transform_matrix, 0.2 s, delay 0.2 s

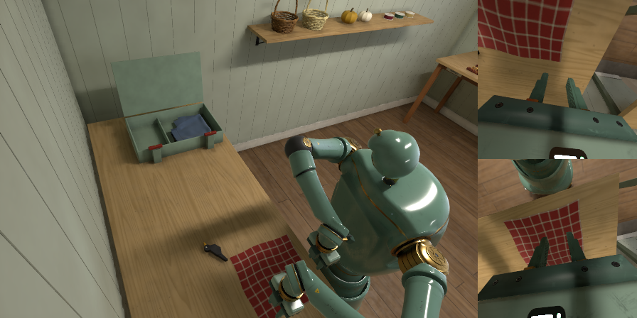R 319 108 166, -5 -2 -100, -21 98 0, 36. L 503 226 148, 14 3 -99, -21 98 0, 36. Base. Camera 774 480 1103, -21 -68 -70, -97 21 10
right matrix: -0.976 -0.213 -0.050 0.319 -0.213 0.977 -0.016 0.108 0.052 -0.005 -0.999 0.166; gripper: 0.036
left matrix: -0.968 -0.209 0.138 0.503 -0.207 0.978 0.028 0.226 -0.140 -0.001 -0.990 0.148; gripper: 0.036
base: 0.000 0.000 0.000

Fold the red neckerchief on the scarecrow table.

right matrix: -0.976 -0.214 -0.050 0.319 -0.213 0.977 -0.014 0.107 0.051 -0.003 -0.999 0.166
left matrix: -0.969 -0.208 0.136 0.503 -0.205 0.978 0.031 0.225 -0.140 0.002 -0.990 0.148
base: -0.007 0.016 0.008
